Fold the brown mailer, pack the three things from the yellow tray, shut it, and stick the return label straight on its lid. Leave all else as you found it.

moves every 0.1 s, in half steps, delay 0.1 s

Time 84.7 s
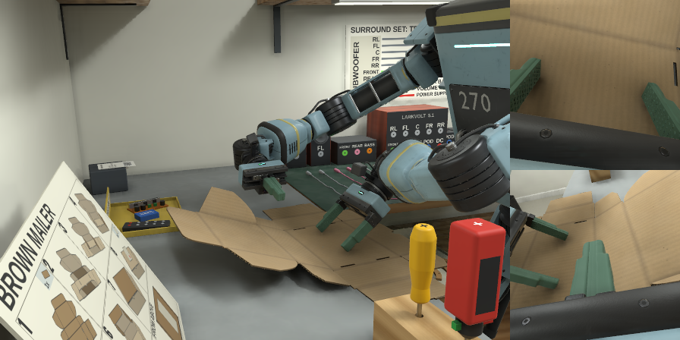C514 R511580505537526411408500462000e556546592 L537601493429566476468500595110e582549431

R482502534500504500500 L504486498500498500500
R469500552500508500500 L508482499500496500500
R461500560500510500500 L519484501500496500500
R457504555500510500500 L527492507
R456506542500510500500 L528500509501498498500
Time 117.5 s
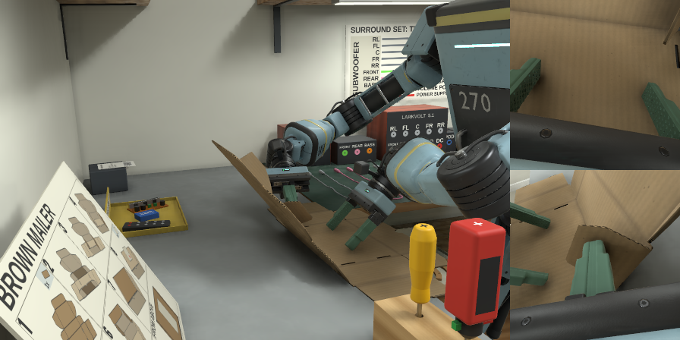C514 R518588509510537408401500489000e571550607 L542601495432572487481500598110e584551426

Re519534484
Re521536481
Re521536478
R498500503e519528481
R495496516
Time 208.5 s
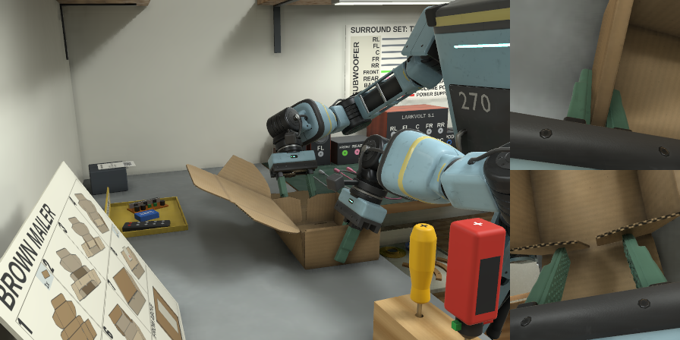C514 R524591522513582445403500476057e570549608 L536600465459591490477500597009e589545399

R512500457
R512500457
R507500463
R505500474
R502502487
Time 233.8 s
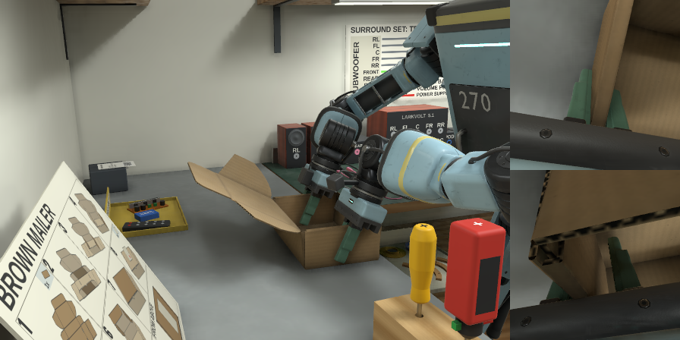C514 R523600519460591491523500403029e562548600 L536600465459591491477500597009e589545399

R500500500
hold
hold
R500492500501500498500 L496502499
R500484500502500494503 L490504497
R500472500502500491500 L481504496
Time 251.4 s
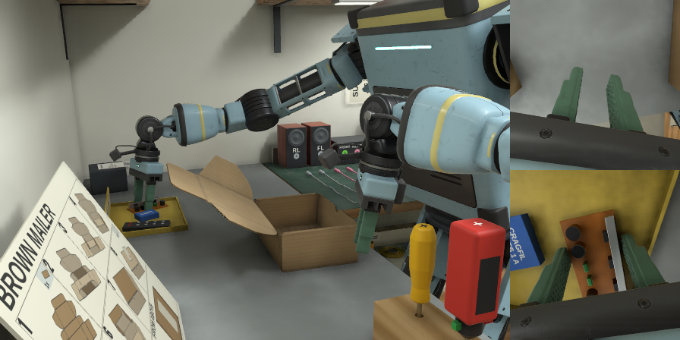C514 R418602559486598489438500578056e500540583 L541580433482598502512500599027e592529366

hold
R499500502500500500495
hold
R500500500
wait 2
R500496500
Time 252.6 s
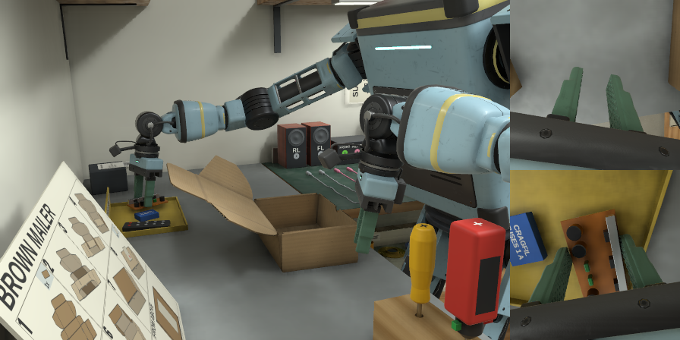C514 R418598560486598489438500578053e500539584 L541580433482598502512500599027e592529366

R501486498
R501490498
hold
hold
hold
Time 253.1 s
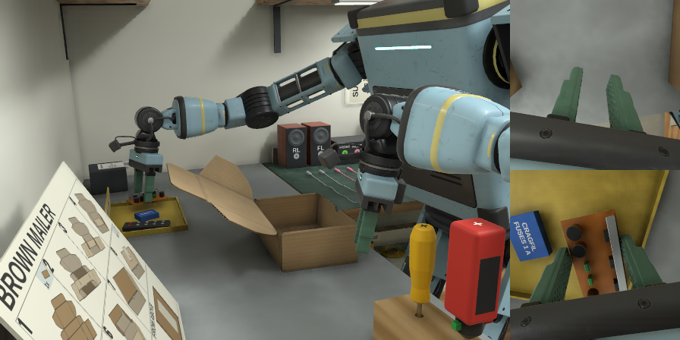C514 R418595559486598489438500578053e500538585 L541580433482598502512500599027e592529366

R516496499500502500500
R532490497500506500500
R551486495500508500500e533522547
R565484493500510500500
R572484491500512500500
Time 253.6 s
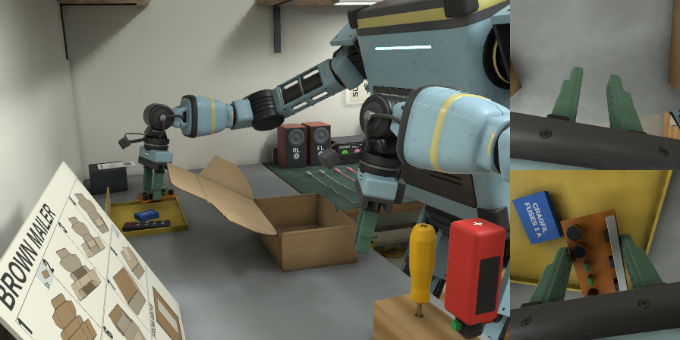C514 R427593558485598490442499581053e505541592 L540580433482598502512500599027e592529366

R572482486498512499500
R576480484500510497500
R579480481500510497500
R581482480501512498500
R584482480500512500500
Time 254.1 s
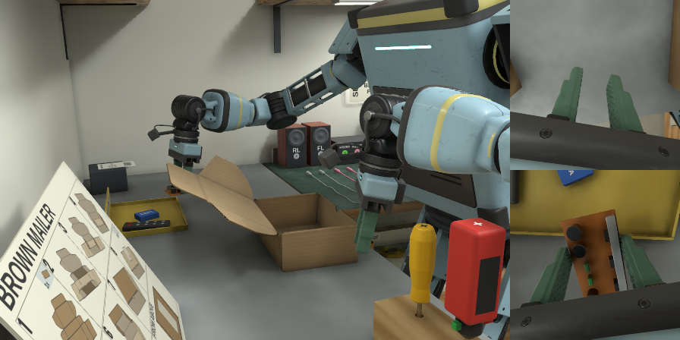C514 R448588554484598492451499587053e515543606 L541580433482598502512500599027e592529366

R589480476498512499500
R592478473500512497500
R590480472500512497500
R587482472498512499500
R583484469500512500500
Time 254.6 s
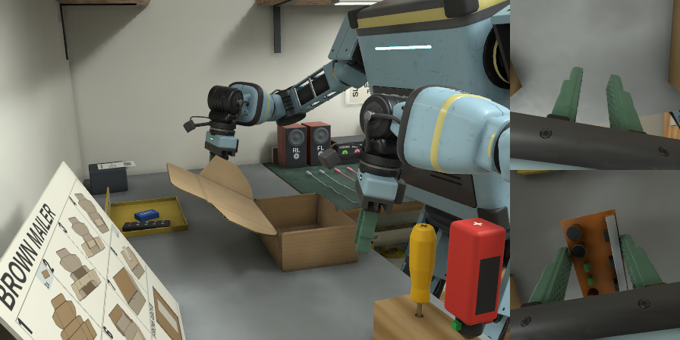C514 R472582548483598493461500592053e522542614 L541580433482598502512500599027e592529366

R578484461501512498500
R577484453500512497500
R576482447500510500500e476504475
R574484443500510500500e460490470
R570486442500510497500e454492458
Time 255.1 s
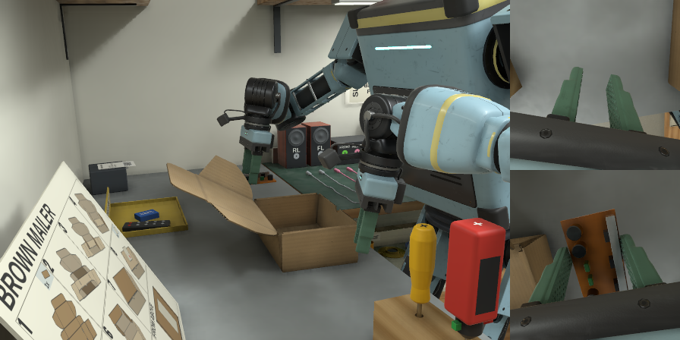C514 R494578536482598495471499596053e521545611 L540580433482598502512500599027e592529366

R556492434500508497500e451502439
R539494427500506500500e447504424
R528496421500504500500e444496417
R525496419e442482413
R524498416e445472410
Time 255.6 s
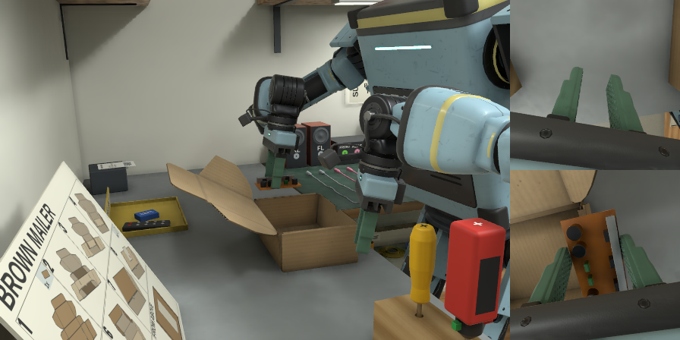C514 R507576516482598496477499597053e507544594 L541580433482598502512500599027e592529366

R524502413e452468407
R522502417e460466409
R521500421e470464413
R519502427e476462421
R514502433e482462427
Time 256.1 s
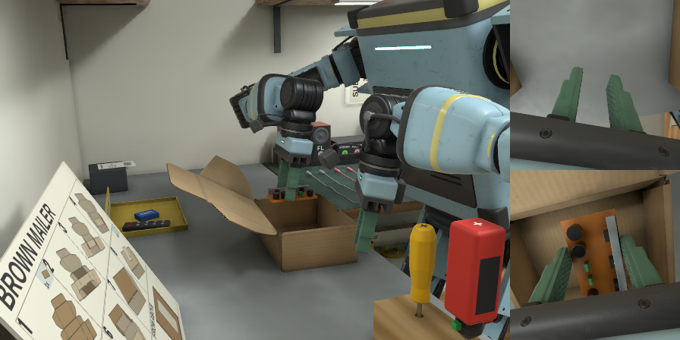C514 R513576494482598496477499597053e495535568 L540580433482598502512500599027e592529366

R514512441
R515524446
R512534457
R507540468e509516472
R504546481
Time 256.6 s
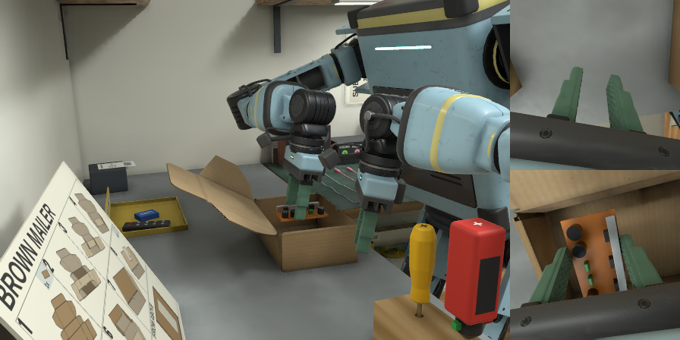C514 R517583479483598496477500597053e494534552 L541580433482598502512500599027e592529366

R502548491
R501550496
R501548498
R503540500
R500534500
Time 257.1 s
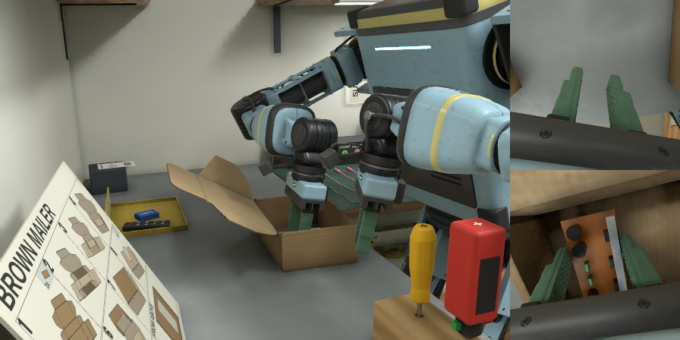C514 R517596477483598496477500597053e497540550 L541580433482598502512500599027e592529366

R500526500
R502520501
R500512500
R500508500
hold
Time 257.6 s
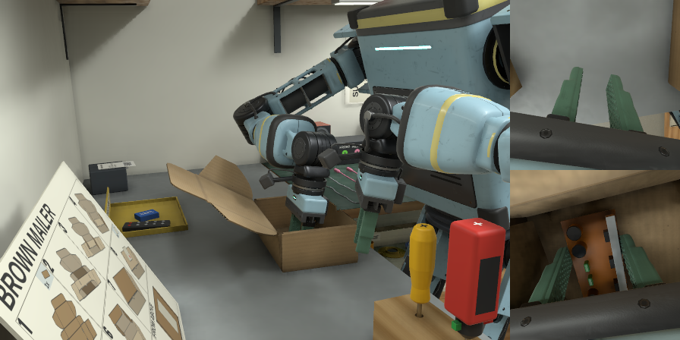C514 R517602477482598496477500597053e499543550 L541580433482598502512500599027e592529366

hold
R503502500500500500514
R503502500500500500507
hold
hold
R500496500
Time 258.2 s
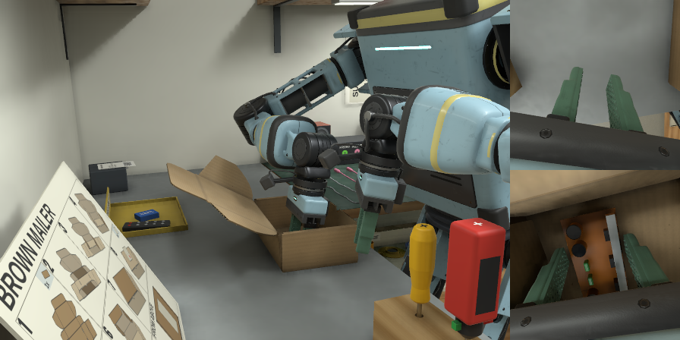C514 R517602477482598496477500597060e499543550 L541580433482598502512500599027e592529366

R500488500
R498476499
R498464499
R500450500
R502442504e485468497
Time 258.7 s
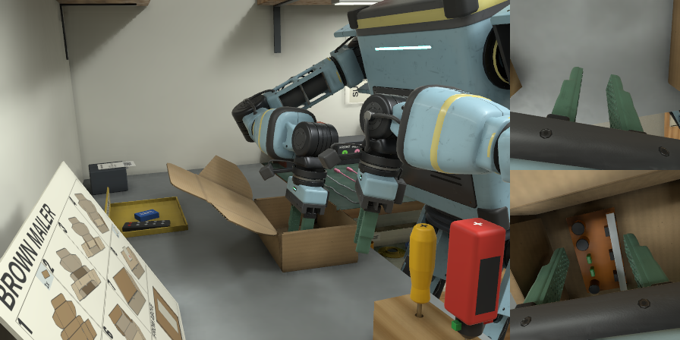C514 R517596477482598496477500597060e498541550 L541580433482598502512500599027e592529366

R498438509500500500497
R497444515
R498460513
R500482507
hold
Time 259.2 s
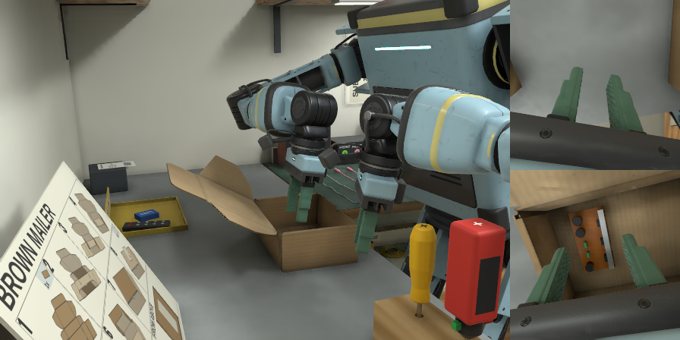C514 R517582479482598496477500597057e494534551 L541580433482598502512500599027e592529366

hold
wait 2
R492486531500500500495
R485474564
R481480576
R480492577
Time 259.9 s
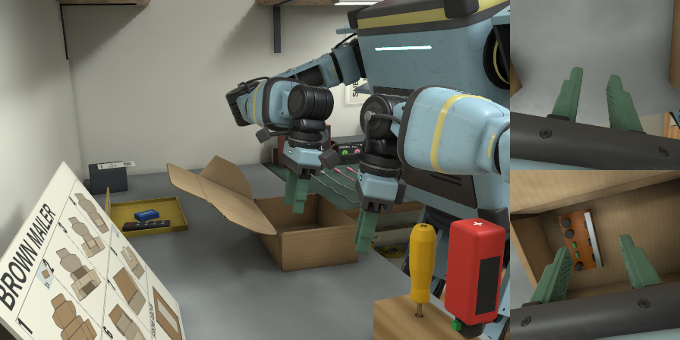C514 R516579486482598496477500597052e493532558 L541580433482598502512500599027e592529366

R478498583
R475498591
R473498597e524472612
R473498597501500498503
R474500593
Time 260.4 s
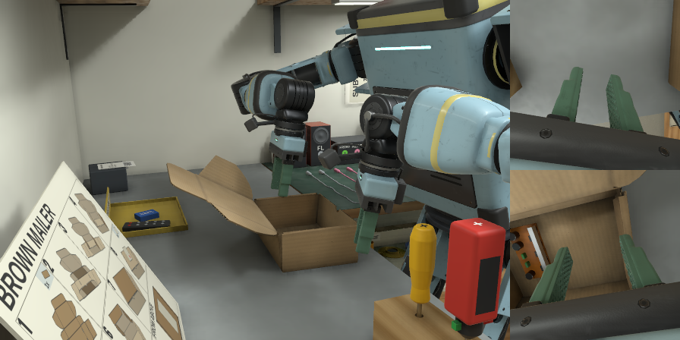C514 R509578510482598496477500597052e496527586 L541580433482598502512500599027e592529366

R475502588500498500495
R460500578500492500500
R442500569502488501500
R423504560502488501500
R413504550500486500500
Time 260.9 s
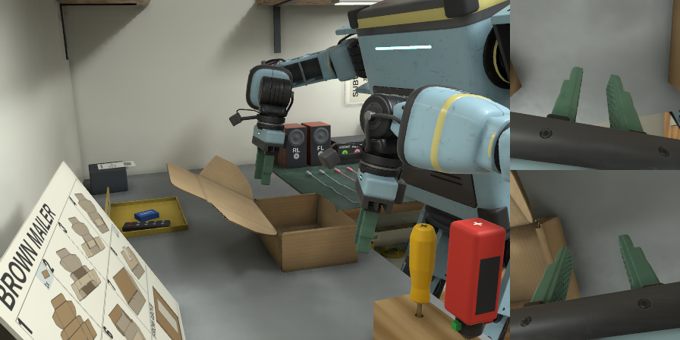C514 R498578533483598495472500596050e509519613 L541580433482598502512500599027e592529366

R407502538500486500500
R405502527500484500500e499486502
R401506519500484500500
R397510516500484500500
R393512513502484501500
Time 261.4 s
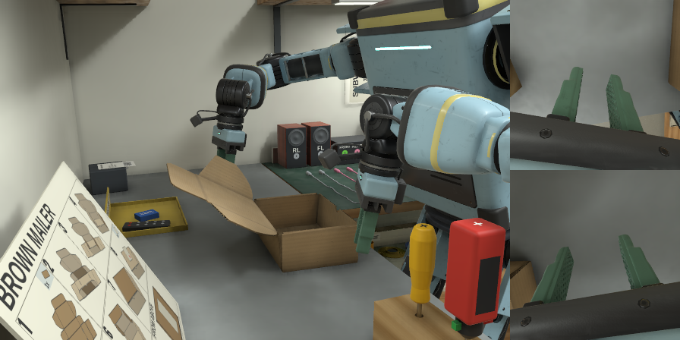C514 R473579543484598493459500591050e512515617 L541580433482598502512500599027e592529366

R395512507500484503500
R404514502499484502500
R412516498500484500500
R422520492502488501500
R429524488500490503500
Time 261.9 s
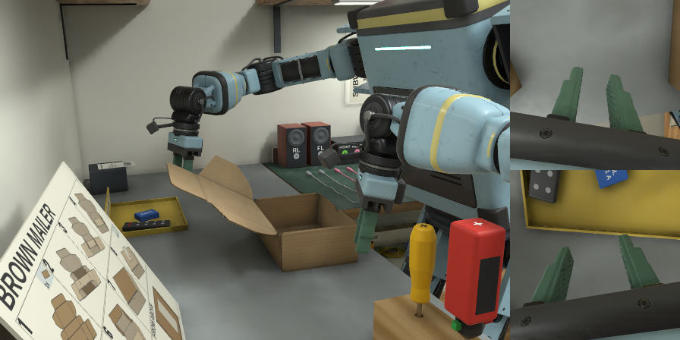C514 R445583545486599490445500584050e505518606 L541580433482598502512500599027e592529366

R437528488499492502500e474510448
R441532489500494500500
R453534490502494501500
R470540490502494501500
R482536494
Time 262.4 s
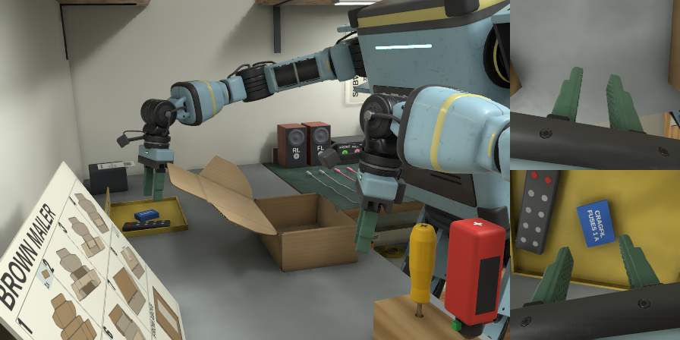C514 R428591542487599489439500579050e497522592 L541580433482598502512500599027e592529367

R491536496
R496532499
R497524500
R498516499
R498512499
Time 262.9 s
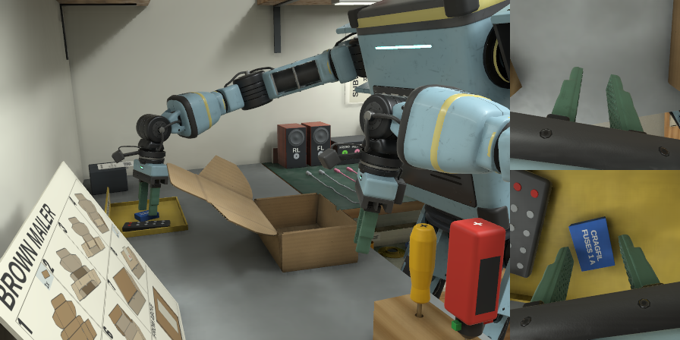C514 R425599541486598489438500579050e496526586 L541580433482598502512500599027e592529367

hold
hold
R500500500500500500495
hold
R500500500500500500495
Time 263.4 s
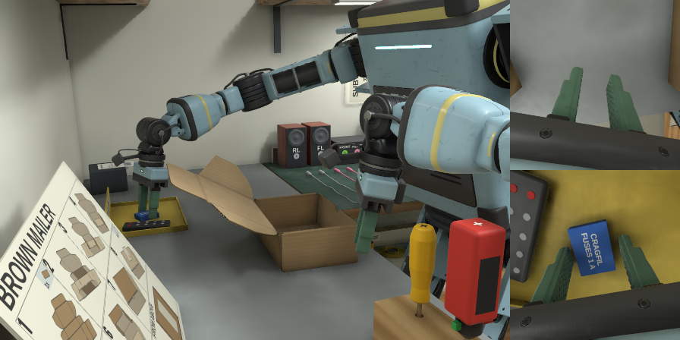C514 R425601541486598490438500579046e496527586 L541580433482598502512500599027e592528366

hold
R500500500500500500495
hold
R500500500500500500495
hold
hold
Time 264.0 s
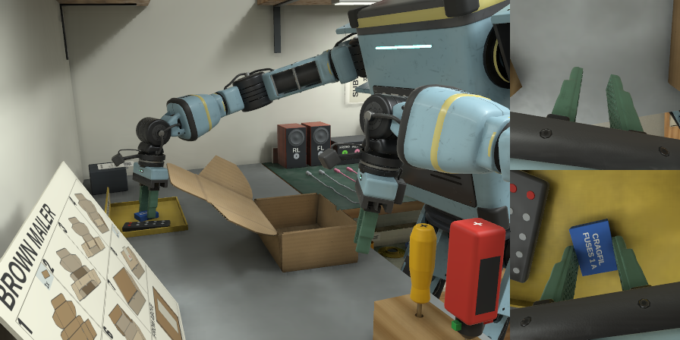C514 R425601541486598490438500579037e496527586 L541580433482598502512500599027e592528366

hold
R500494500
R501486498
R503480500
R504476501
R509476502500504500500
R516476502500506500500
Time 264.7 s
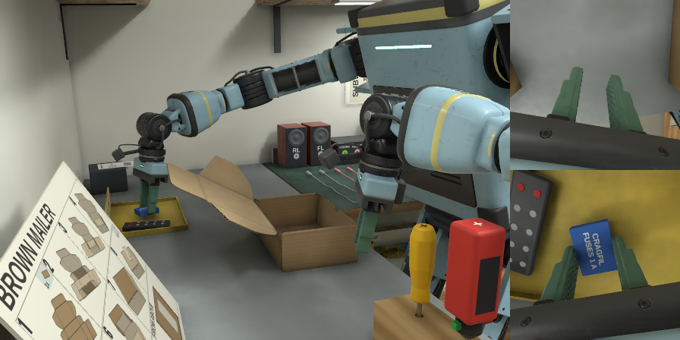C514 R426597541486598490438499579037e496525588 L541580433482598502512500599027e592528366

R538478506500508500500
R560480509498512499500
R579482514498512499500
R588482512500512500500
R588484508501512498500
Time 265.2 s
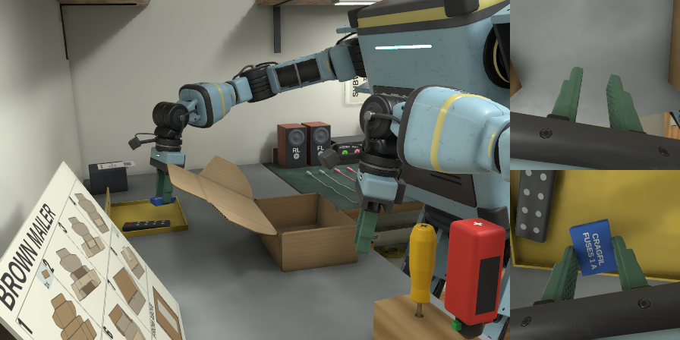C514 R438591543485598490446500584037e502522600 L541580433482598502512500599027e592529366

R588486505500512497500
R588482502498512499500
R589478501500514500500e528480540
R593476499501514498500
R595476496500514497500
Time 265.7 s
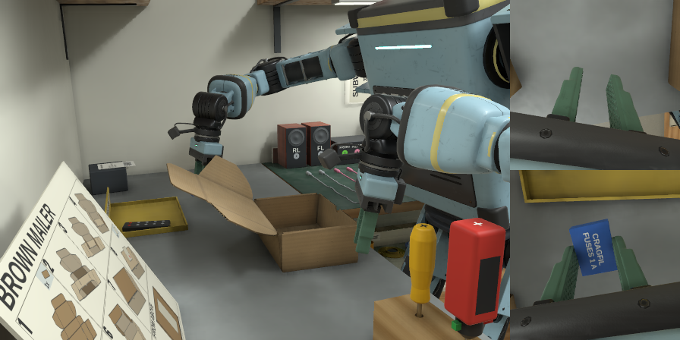C514 R463586545483598492456499590037e510518614 L541580433482598502512500599027e592529366

R592480490500514497500
R588484485501512498500
R582484476500510500500
R580482469500510500500
R578484458501510498500
